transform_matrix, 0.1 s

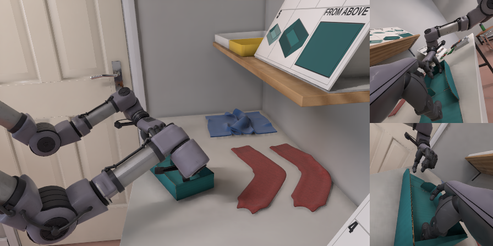R 614 -53 20, 16 30 -94, 44 83 34, 38, tips 16 11 116, 24 84 119, 5 44 74, -11 40 66, -27 38 59. L 585 99 53, 9 -52 -85, -13 84 -53, 41, tips 16 -8 118, 24 -85 119, 5 -44 74, -11 -40 66, -27 -37 59. Base. Camera 264 -751 490, 42 84 -35, 88 -47 -6
right matrix: -0.881 0.445 0.162 0.614 0.473 0.827 0.302 -0.053 0.001 0.343 -0.939 0.020; gripper: 0.038; thumb: 0.016 0.011 0.116; index: 0.024 0.084 0.119; middle: 0.005 0.044 0.074; ring: -0.011 0.040 0.066; little: -0.027 0.038 0.059
left matrix: -0.988 -0.130 0.087 0.585 -0.156 0.840 -0.519 0.099 -0.005 -0.526 -0.850 0.053; gripper: 0.041; thumb: 0.016 -0.008 0.118; index: 0.024 -0.085 0.119; middle: 0.005 -0.044 0.074; ring: -0.011 -0.040 0.066; little: -0.027 -0.037 0.059
base: 0.000 0.000 0.000

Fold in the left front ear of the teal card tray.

right matrix: -0.884 0.436 0.167 0.611 0.467 0.826 0.316 -0.054 -0.001 0.357 -0.934 0.006; gripper: 0.052; thumb: 0.009 -0.002 0.116; middle: 0.005 0.043 0.073; little: -0.027 0.037 0.059
left matrix: -0.995 -0.082 0.048 0.554 -0.095 0.845 -0.527 0.104 0.003 -0.529 -0.849 0.050; thumb: 0.015 -0.007 0.118; ring: -0.011 -0.041 0.066
